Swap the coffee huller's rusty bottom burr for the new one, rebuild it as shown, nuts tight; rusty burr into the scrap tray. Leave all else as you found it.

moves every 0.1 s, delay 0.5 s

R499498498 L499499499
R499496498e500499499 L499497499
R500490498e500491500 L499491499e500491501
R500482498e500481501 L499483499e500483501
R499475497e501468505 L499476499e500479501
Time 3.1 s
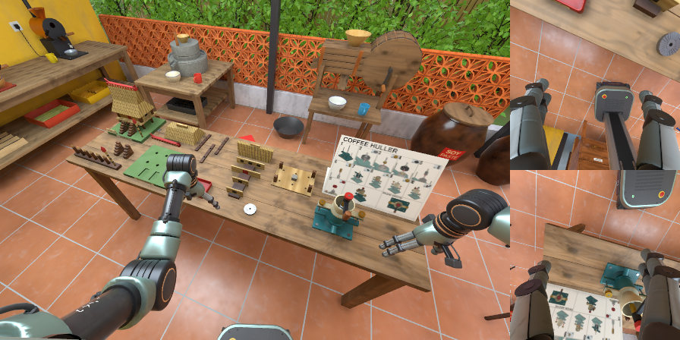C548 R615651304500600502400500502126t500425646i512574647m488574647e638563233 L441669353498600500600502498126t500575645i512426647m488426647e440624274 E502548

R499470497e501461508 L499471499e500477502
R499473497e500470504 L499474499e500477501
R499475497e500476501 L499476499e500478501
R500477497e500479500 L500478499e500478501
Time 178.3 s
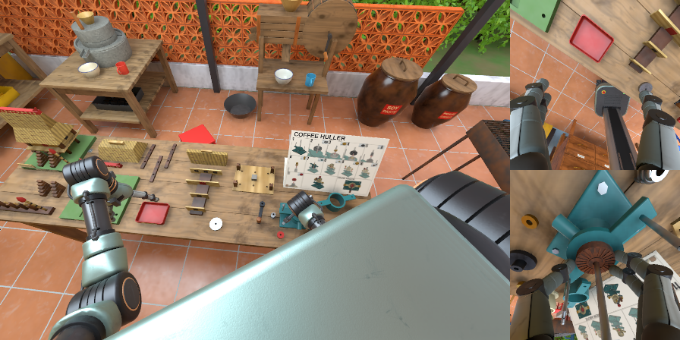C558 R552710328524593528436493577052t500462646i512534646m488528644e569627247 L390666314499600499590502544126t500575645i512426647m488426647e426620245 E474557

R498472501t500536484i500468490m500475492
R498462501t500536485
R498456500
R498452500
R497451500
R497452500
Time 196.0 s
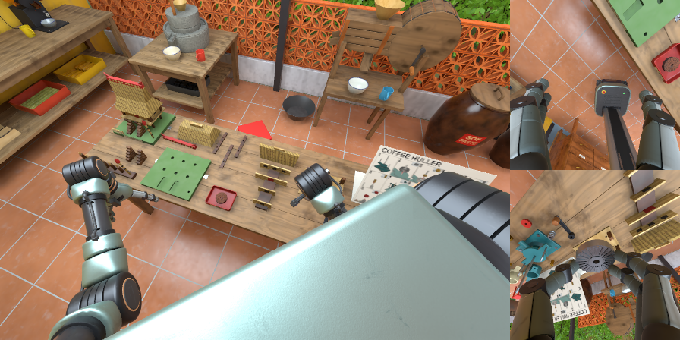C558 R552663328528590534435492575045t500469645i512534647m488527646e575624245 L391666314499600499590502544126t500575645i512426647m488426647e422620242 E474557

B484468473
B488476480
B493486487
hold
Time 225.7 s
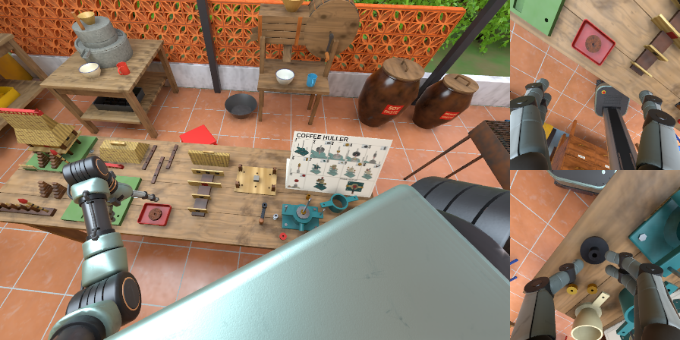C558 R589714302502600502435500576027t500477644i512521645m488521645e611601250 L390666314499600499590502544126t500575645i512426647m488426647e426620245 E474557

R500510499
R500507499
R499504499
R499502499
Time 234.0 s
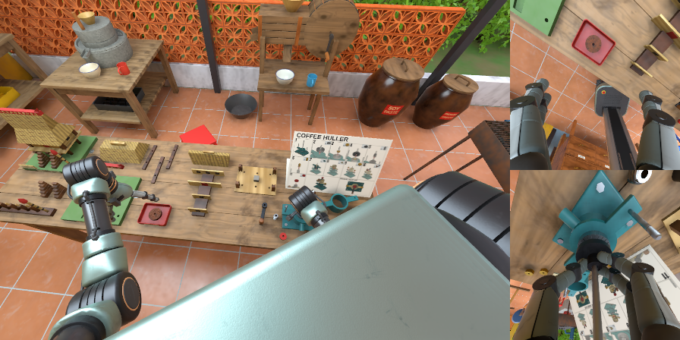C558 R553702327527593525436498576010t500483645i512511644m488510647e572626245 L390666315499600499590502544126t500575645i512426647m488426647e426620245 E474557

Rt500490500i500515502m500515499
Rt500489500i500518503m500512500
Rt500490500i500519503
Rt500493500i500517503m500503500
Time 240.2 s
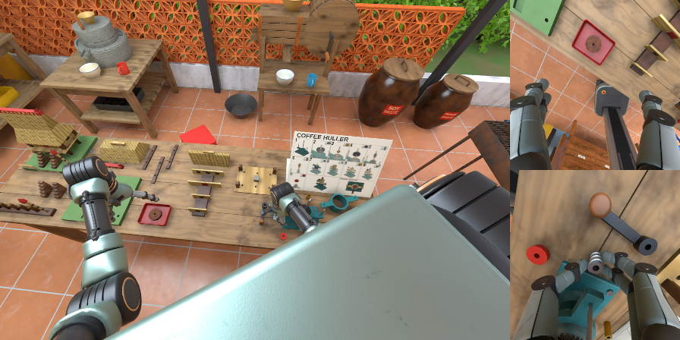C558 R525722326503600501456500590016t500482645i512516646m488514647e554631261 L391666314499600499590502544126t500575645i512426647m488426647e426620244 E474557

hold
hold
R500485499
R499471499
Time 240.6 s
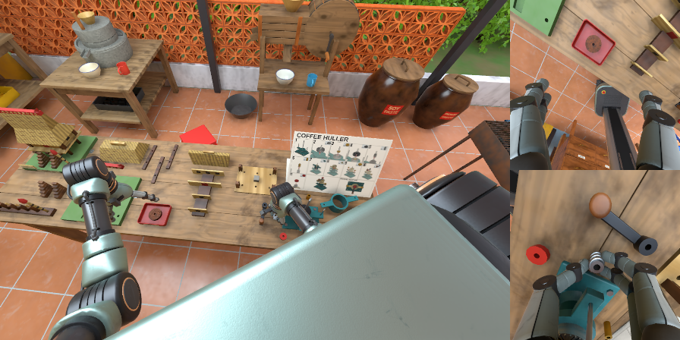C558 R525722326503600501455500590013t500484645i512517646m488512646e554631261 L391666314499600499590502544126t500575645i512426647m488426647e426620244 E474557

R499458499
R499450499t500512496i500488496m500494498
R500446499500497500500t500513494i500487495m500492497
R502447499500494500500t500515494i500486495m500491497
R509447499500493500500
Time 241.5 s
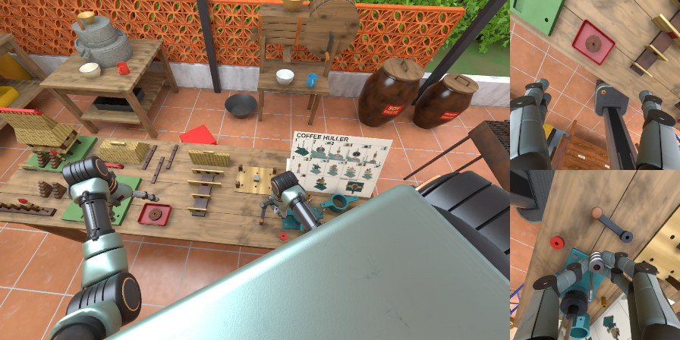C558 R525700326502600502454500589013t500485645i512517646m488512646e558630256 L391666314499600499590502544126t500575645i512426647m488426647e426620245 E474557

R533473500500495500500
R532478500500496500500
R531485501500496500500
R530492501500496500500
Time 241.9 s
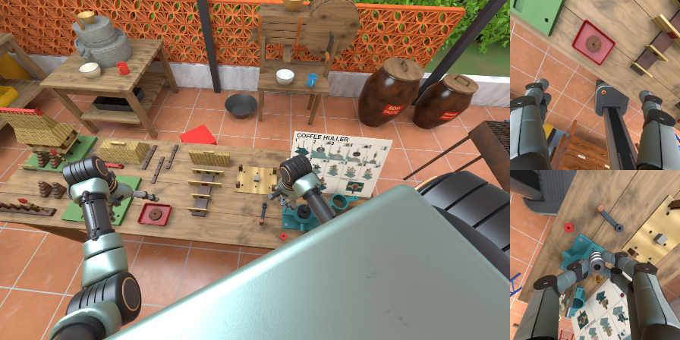C558 R531677327501600504446498584012t500485645i512517647m488511646e570629257 L391666314499600499590502544126t500575645i512426647m488426647e427620244 E474557

R522500500499497501500
R511508500
R504509499
R501506497
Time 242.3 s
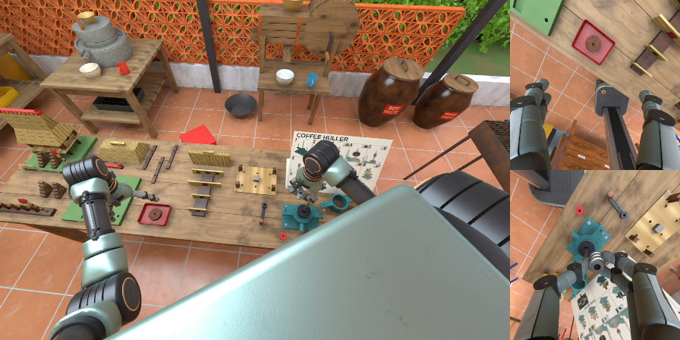C558 R545664327501600504439497579012t500485645i512517647m488511646e597615267 L390666314499600499590502544126t500575645i512426647m488426647e426620244 E474557

R500502498
hold
R500499499
hold
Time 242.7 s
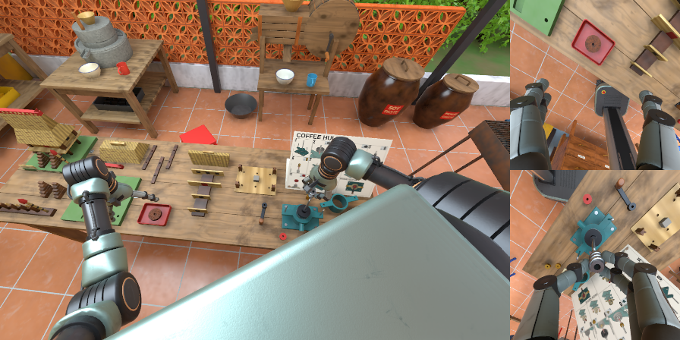C558 R554664328500600504436497577012t500485645i512517647m488511646e613598275 L390666314498600499590502544126t500575645i512426647m488426647e426620244 E474557

Rt500514494i500484493m500493497
R500500498
R501502498500500501500
R501503499
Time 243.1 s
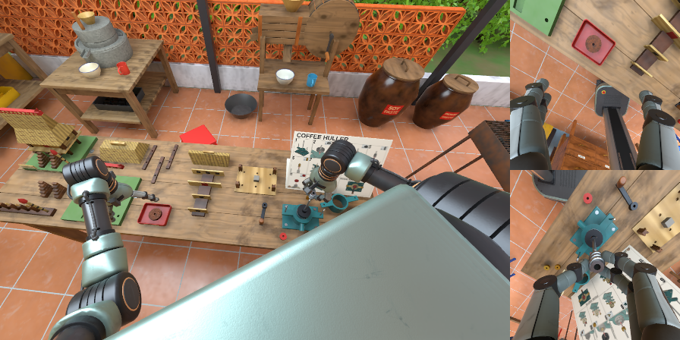C558 R555666327500600504436497577012t500485645i512517647m488511646e613600273 L390666314499600499590502544126t500575645i512426647m488426647e426620244 E474557

R501503499
R500503499
R500503498
R500502498
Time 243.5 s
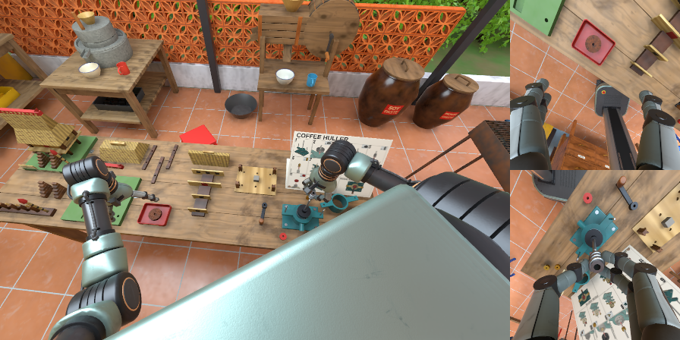C558 R555666327500600504436497577012t500485645i512517646m488511646e612600273 L390666314499600499590502544126t500575645i512426647m488426647e426620244 E474557

R499502498
R499501498
hold
R500499499
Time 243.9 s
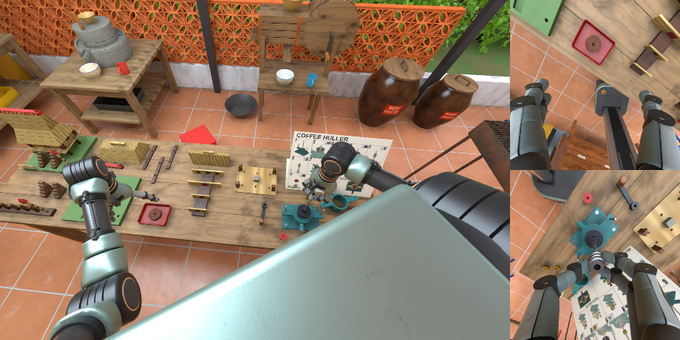C558 R555668327499600503436497577012t500485645i512516646m488511646e612600272 L390666314499600499590502544126t500575645i512426647m488426647e426620244 E474557

hold
R500499499
R501506499
R501517499
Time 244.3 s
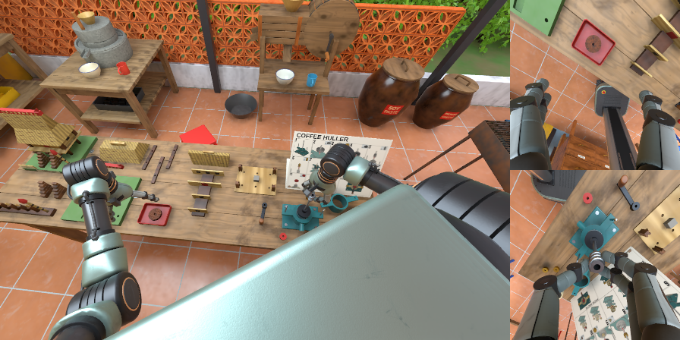C558 R555669327499600503436497577012t500485645i512516646m488511646e611602271 L390666314499600499590502544126t500575645i512426647m488426647e426620244 E474557

R500526499
R499531499
R498531498
R498530498
R499524500
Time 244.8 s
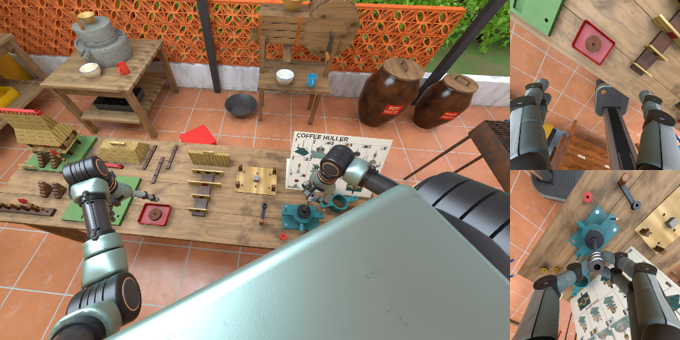C558 R555672327499600503436497577012t500485645i512516646m488511646e610603270 L390666314499600499590502544126t500575645i512426647m488426647e426620244 E474557

R499517500
R499512499
R499508499
R500505499
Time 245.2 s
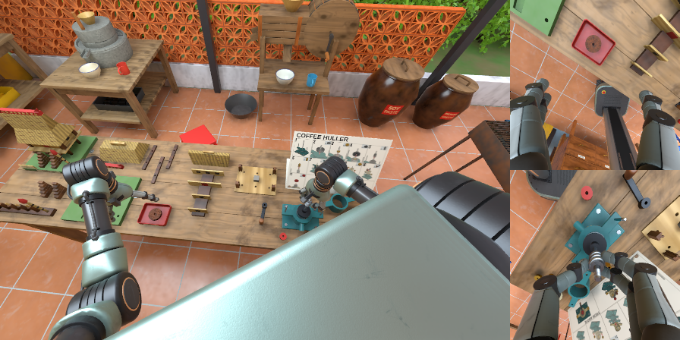C558 R555686327499600503436497577012t500485645i512516646m488511646e601613263 L390666314499600499590502544126t500575645i512426647m488426647e426620244 E474557

R500503499t500513495i500486494m500495498
R500502499t500506498i500493498m500498499
Rt500499500i500501500m500501500
Rt500498500i500502500m500502500
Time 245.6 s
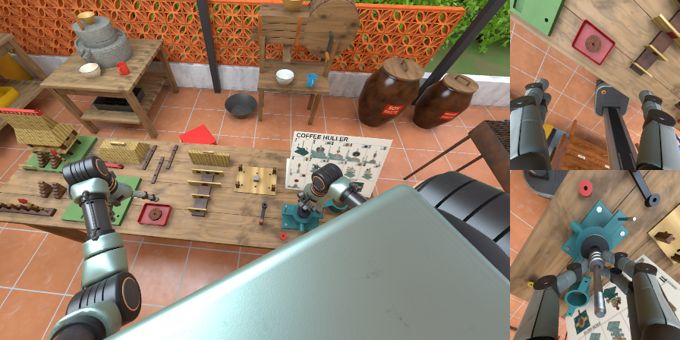C558 R555693327499600503436497577012t500485645i512516646m488511646e595617261 L390666314499600499590502544126t500575645i512426647m488426647e426620245 E474557

Rt500497500i500503500m500503500
Rt500496500i500503500m500504500
Rt500490500i500509500m500514501
Rt500492500i500507500m500515501
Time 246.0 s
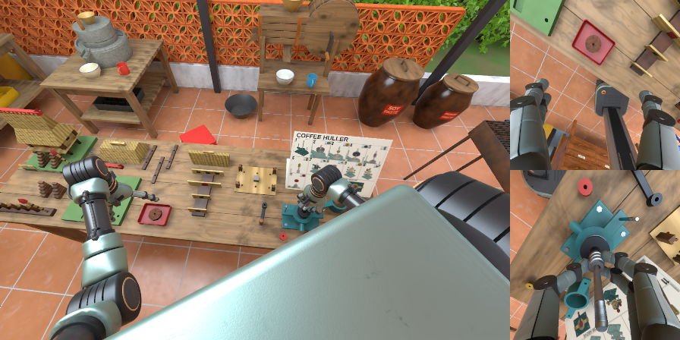C558 R555695327499600503436497577013t500484645i512517646m488511646e594618260 L390666314499600499590502544126t500575645i512426647m488426647e426620245 E474557

Ri500505500m500510500
Ri500501500m500504500
hold
hold
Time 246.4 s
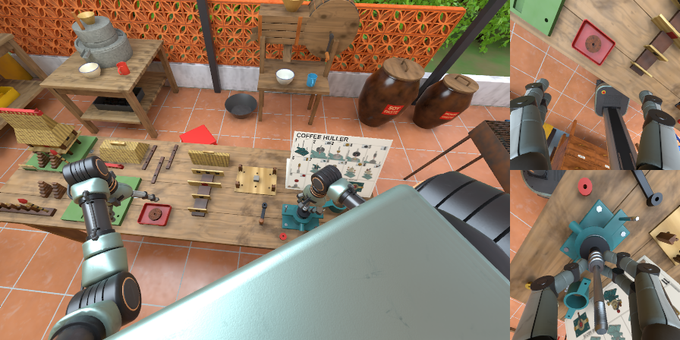C558 R555695327499600503436497577020t500480645i512520646m488514646e594618260 L390666314499600499590502544126t500575645i512426647m488426647e426620244 E474557

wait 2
R501485498
R503473500500498500500
R508475511500492500500
R512486523500486500500t500503500i500497500m500497500
R514499532499482499500t500506499i500496499m500496499
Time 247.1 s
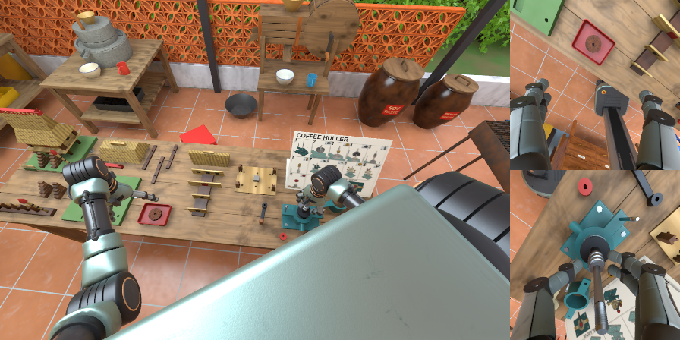C558 R555695327499600503436497577036t500473645i512526646m488526646e594618260 L390666314499600499590502544126t500575645i512426647m488426647e426620244 E474557

R514512535499481499500t500502500i500497500m500497500
R512520532500481499500t500507498i500495499m500495499
R512525529501481499500t500514495i500489497m500489497
R511530525501481498500t500498501i500501501m500500501
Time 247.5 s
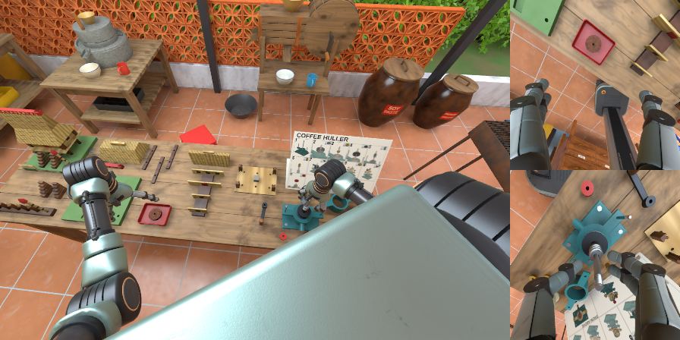C558 R557687329499600504432497573036t500473645i512526646m488526646e600613264 L390666314499600499590502544126t500575645i512426647m488426647e426620245 E474557

R509533520501481498500t500494502
R505535512500483499500i500506502m500506502
R502533505500487499500
R500525501501493499500
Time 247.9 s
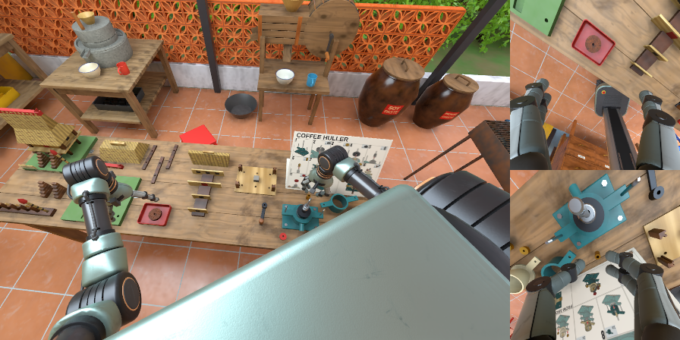C558 R563691344499600502415498552028t500477645i512522646m488523646e596615274 L390666314498600499590502544126t500575645i512426647m488426647e426620244 E474557

R499516499
R500509498
R500505498
hold
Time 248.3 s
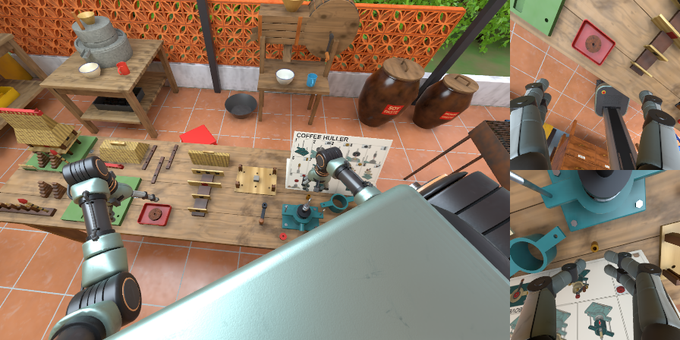C558 R566706354500600502404500527028t500477645i512522647m488522647e585620281 L390666314498600499590502544126t500575645i512426647m488426647e426620244 E474557

hold
hold
R500508496
R500516494
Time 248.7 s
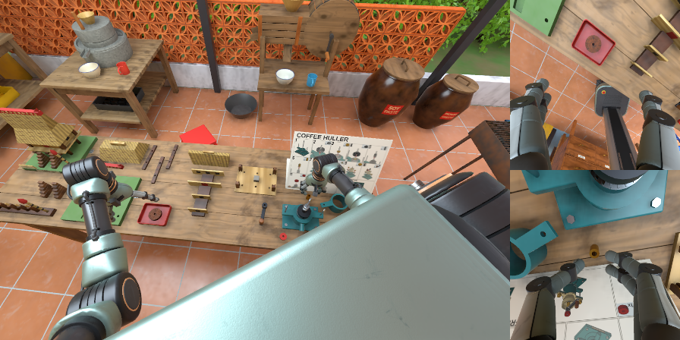C558 R566714355501600502402500521030t500476645i512523647m488523647e579622283 L391666314499600499590502544126t500575645i512426647m488426647e426620244 E474557

R499517496
R500513499
R500510498
R500507498
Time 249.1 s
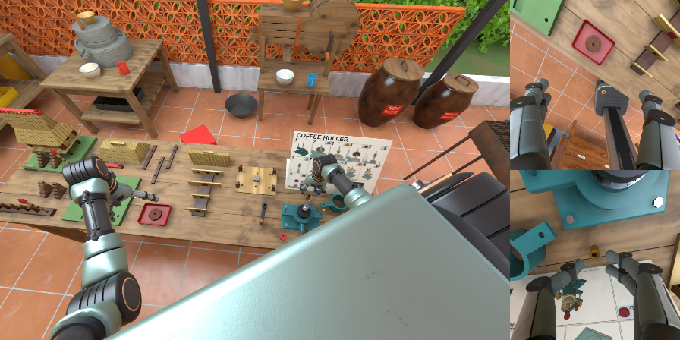C558 R566715355501600503402500521030t500476645i512523647m488523647e579622283 L390666314499600499590502544126t500575645i512426647m488426647e426620244 E474557

R500504498
hold
R500500498
Rt500504500i500496500m500496500
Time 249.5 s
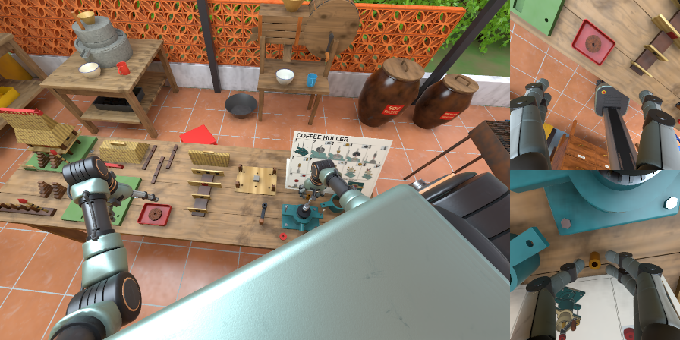C558 R566722353501600503402500521030t500476645i512523647m488523647e575623285 L390666314499600499590502544126t500575645i512426647m488426647e426620244 E474557

Ri500495500m500495500
Rt500504500i500495500m500495500
Rt500504500i500495500m500495500
Rt500504500i500495500m500495500
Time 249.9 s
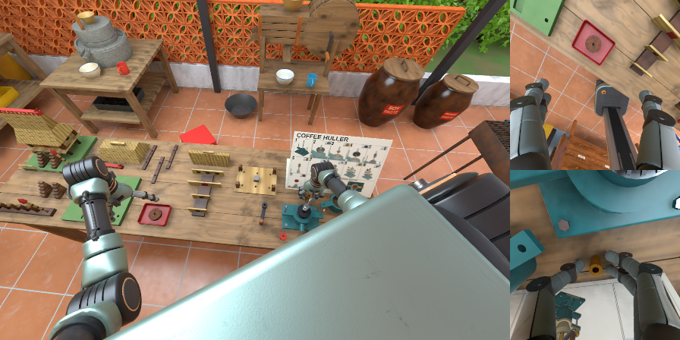C558 R566724353501600503402500521030t500476645i512523647m488523647e574623286 L390666314499600499590502544126t500575645i512426647m488426647e426620244 E474557

Rt500504500i500495500m500495500
Rt500504500i500495500m500495500
Rt500504500i500495500m500495500
Rt500499500i500495500m500499500
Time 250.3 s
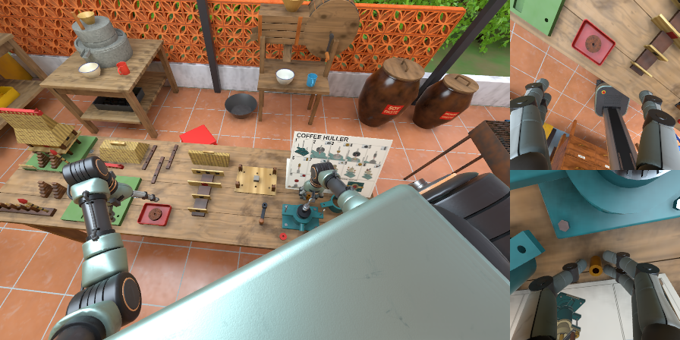C558 R566725353501600503402500521022t500480645i512519647m488519647e574623286 L390666314499600499590502544126t500575645i512426647m488426647e426620244 E474557

Rt500499500i500494500
Ri500494500
Rt500501499i500499499m500498499
Rt500505498i500498498m500495498
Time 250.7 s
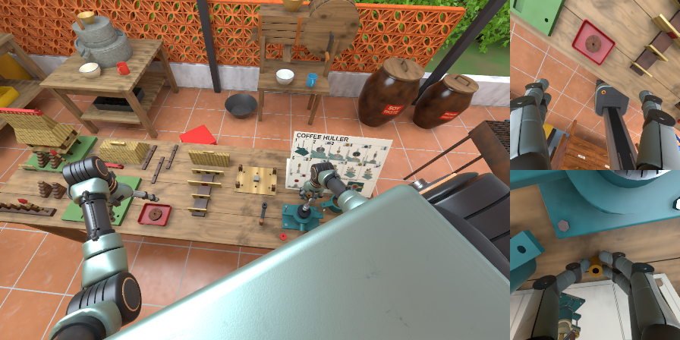C558 R566725353501600503402500521013t500484645i512513647m488514647e574623286 L390666314499600499590502544126t500575645i512426647m488426647e426620244 E474557

R500497499t500506498i500498498m500494498
R500485499t500507498i500497498m500494498
R501471498m500493498
R501460497500504500500
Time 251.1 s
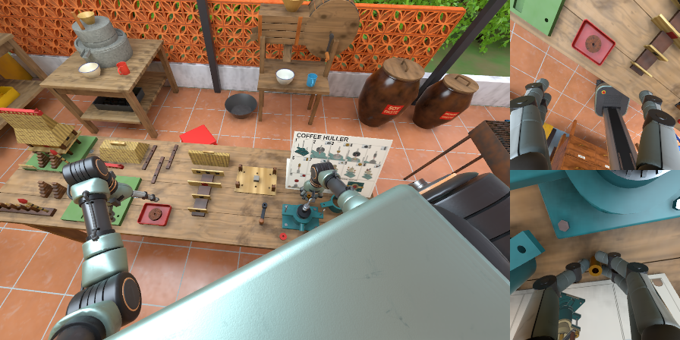C558 R566725353501600503402500521010t500483646i512507647m488514647e574623286 L390666314499600499590502544126t500575645i512426647m488426647e426620244 E474557

R500452496500508501500t500506498m500492497
R499447495500512501500t500507497i500497499m500491496
R497446494500515501500t500508497m500490496
R494448491500517501500
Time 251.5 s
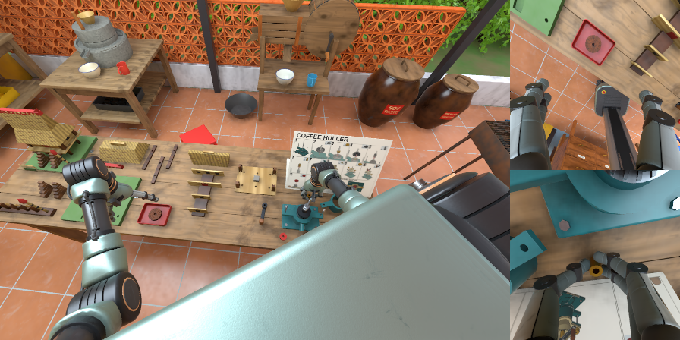C558 R566722353501600503402500521007t500485645i512506645m488513647e575623284 L390666314499600499590502544126t500575645i512426647m488426647e426620244 E474557

R493450487500517501500
R491452481500517501500
R488453474500517501500
R486458468500516501500
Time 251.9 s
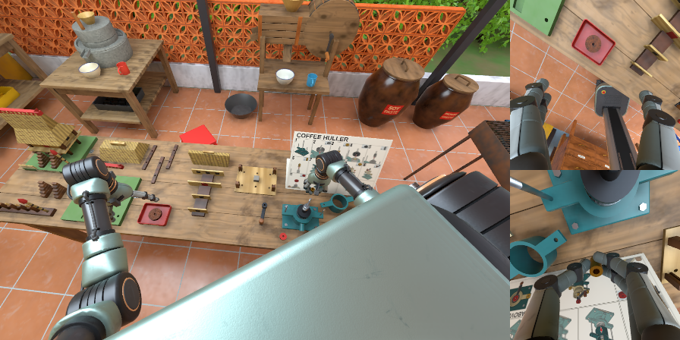C558 R566703352501600503405500531006t500486645i512505645m488513647e588619279 L390666314499600499590502544126t500575645i512426647m488426647e426620244 E474557

R484464465500515501500
R484475466500514501500
R485487471500511501500i500499500
R490498480499507501500
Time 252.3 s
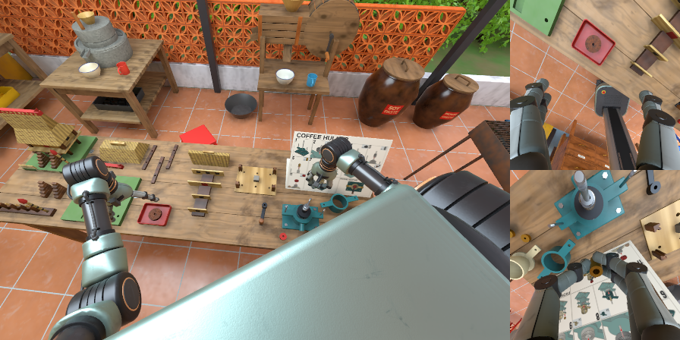C558 R563681346501600504416498554006t500486645i512505645m488513647e602610277 L390666314499600499590502544126t500575645i512426647m488426647e426620244 E474557

R495506490499504500500
R498507496
R499504500
R500501500
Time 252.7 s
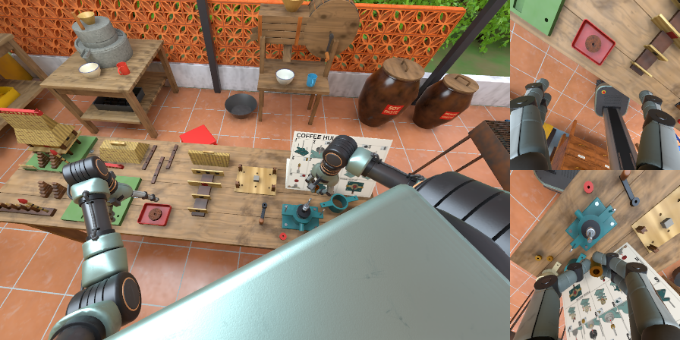C558 R557666332501600505430497571005t500486645i512504645m488513647e613598276 L390666314499600499590502544126t500575645i512426647m488426647e426620244 E474557

hold
hold
R500502499501500502500
R500505499501501503500
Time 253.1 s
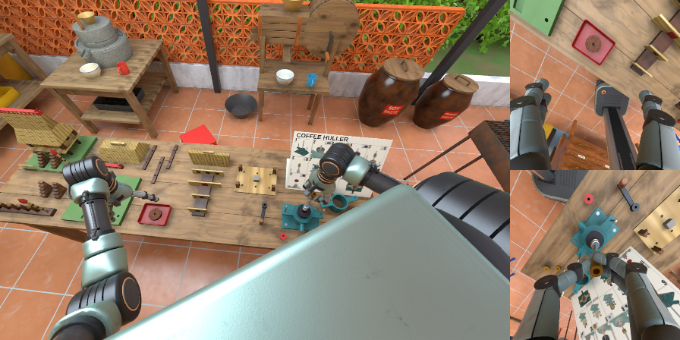C558 R554668326501600504435497576006t500486645i512505645m488513647e611602271 L390666314499600499590502544126t500575645i512426647m488426647e426620245 E474557

R500505499
R499503499500500501500
R499502499i500500501m500489495
R499503499
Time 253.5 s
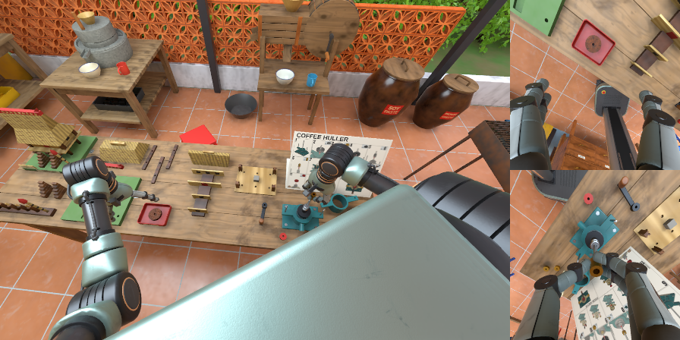C558 R554668326501600504435498576006t500486645i512505645m488513647e610603270 L390666314499600499590502544126t500575645i512426647m488426647e426620244 E474557

R499503499
R500503500
hold
hold
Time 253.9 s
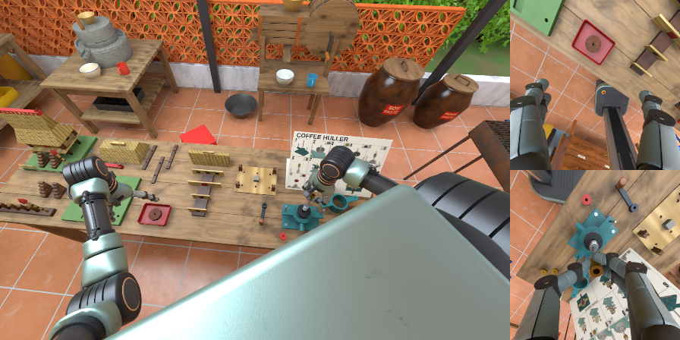C558 R554670327498600504436495577006t500486645i512505645m488513647e611603270 L390666314499600499590502544126t500575645i512426647m488426647e426620244 E474557

hold
R500512498
R500525498
R500528498
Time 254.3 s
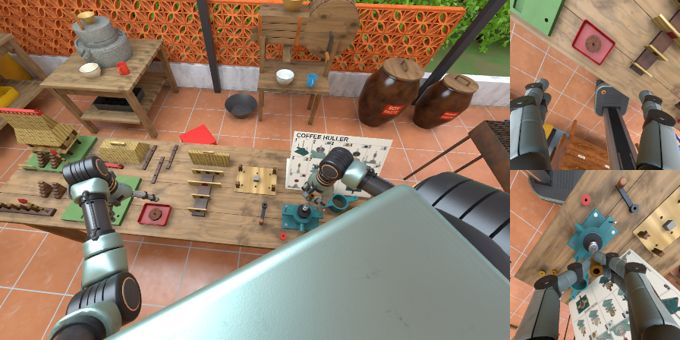C558 R554672327498600504436495576006t500486645i512505646m488512646e609604269 L390666314499600499590502544126t500575645i512426647m488426647e426620245 E474557

R500523499
R501517500
R501511499
R501506499
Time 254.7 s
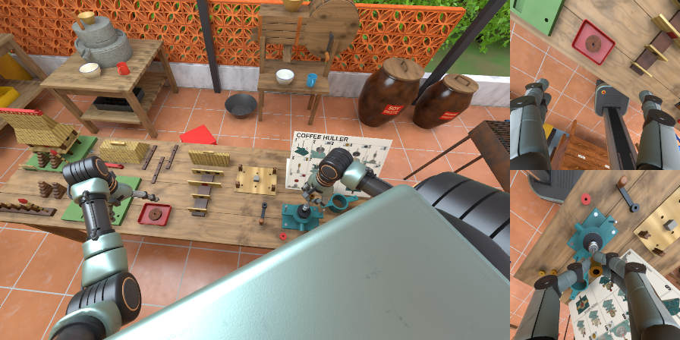C558 R554675327497600504436495576006t500486645i512505646m488512646e608606267 L390666314499600499590502544126t500575645i512426647m488426647e426620245 E474557

R501504499t500506498i500499499m500492497
Rt500502499m500497499
Rt500499500i500501500m500501500
Rt500498500i500503500m500502500
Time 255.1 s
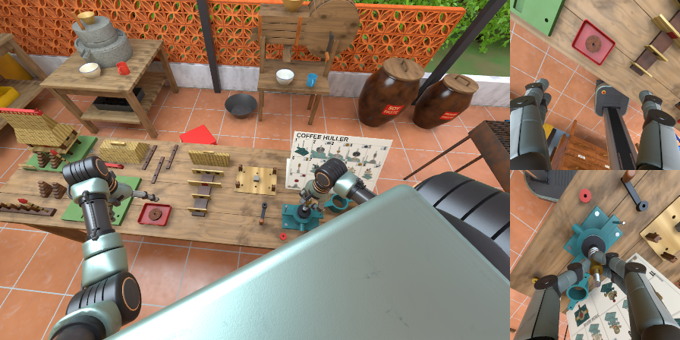C558 R554685327497600504436495576006t500486645i512505646m488512646e601613262 L390666314499600499590502544126t500575645i512426647m488426647e426620245 E474557

Rt500496500i500504500m500503500
Rt500496500i500505500m500504500
Rt500490500i500518500m500509500
Rt500493500i500520500m500507500
